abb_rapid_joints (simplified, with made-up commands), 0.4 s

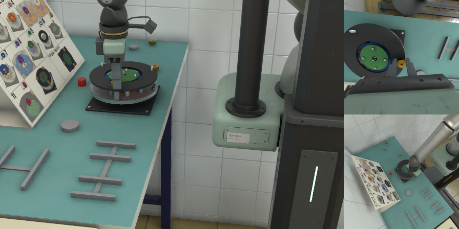R joints -96 30 -8 113 7 38 163, 44 467 89, 0 -1 -100, -98 -19 0, 24. Torso joints 531. Camera -1028 182 614, 86 12 -49, 14 -99 1
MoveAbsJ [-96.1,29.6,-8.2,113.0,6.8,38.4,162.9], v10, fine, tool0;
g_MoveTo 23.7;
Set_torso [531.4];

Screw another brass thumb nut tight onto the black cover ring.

MoveAbsJ [-97.7,29.8,-10.2,112.9,7.9,38.2,163.5], v20, fine, tool0;
g_MoveTo 33.8;
